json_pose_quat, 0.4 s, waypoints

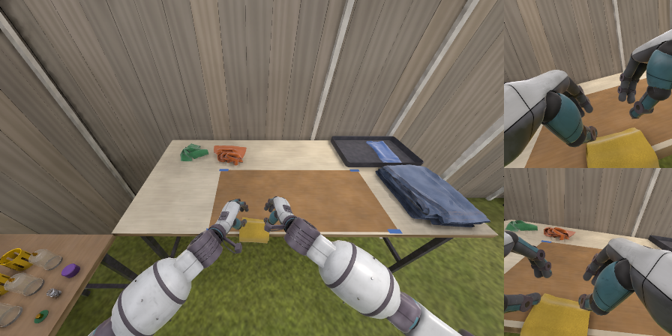R 536 -70 901, 29 39 -87, 95 -21 23, 30, tips 21 32 153, 30 83 155, 6 83 154. L 533 35 896, 42 -41 -81, -88 0 -47, 30, tips 21 -32 153, 30 -82 155, 6 -83 155. Base. Head 0 42. Camera 118 0 1551, 74 0 -67, 0 -100 0
{"right": {"position": [0.536, -0.070, 0.901], "rotation": [0.053, -0.738, -0.627, -0.244], "gripper": 0.030, "thumb": [0.021, 0.032, 0.153], "index": [0.030, 0.083, 0.155], "middle": [0.006, 0.083, 0.154]}, "left": {"position": [0.533, 0.035, 0.896], "rotation": [0.022, -0.634, 0.708, -0.310], "gripper": 0.030, "thumb": [0.021, -0.032, 0.153], "index": [0.030, -0.082, 0.155], "middle": [0.006, -0.083, 0.155]}, "base": [0.000, 0.000, 0.000], "head": [-0.001, 0.732]}

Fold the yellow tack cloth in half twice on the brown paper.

{"right": {"position": [0.536, -0.066, 0.895], "gripper": 0.039, "thumb": [0.021, 0.027, 0.153], "index": [0.030, 0.089, 0.155], "middle": [0.006, 0.090, 0.154]}, "left": {"position": [0.534, 0.033, 0.891], "rotation": [0.003, -0.629, 0.718, -0.298], "gripper": 0.038, "thumb": [0.021, -0.027, 0.153], "index": [0.030, -0.089, 0.155], "middle": [0.006, -0.089, 0.155]}, "head": [-0.001, 0.731]}
